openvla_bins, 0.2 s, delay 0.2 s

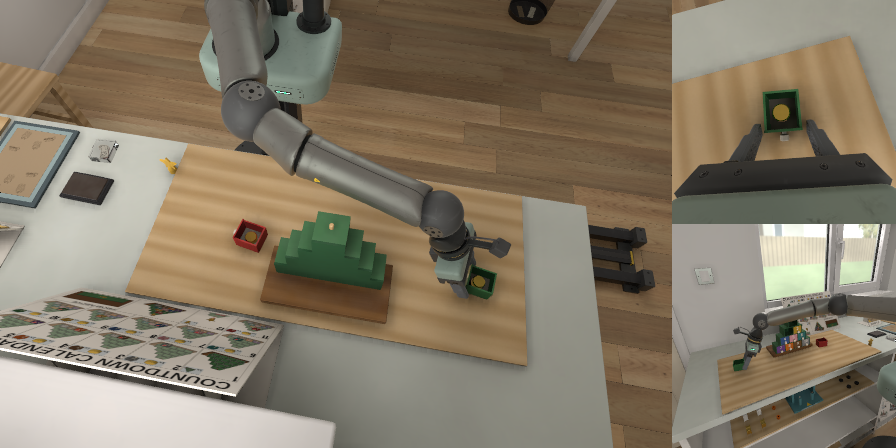R 264 107 836, 42 55 72, -35 83 -43, 63. Base. Camera 819, 2 -46 -89

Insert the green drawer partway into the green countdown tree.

128 128 128 128 128 128 103 128 128 128
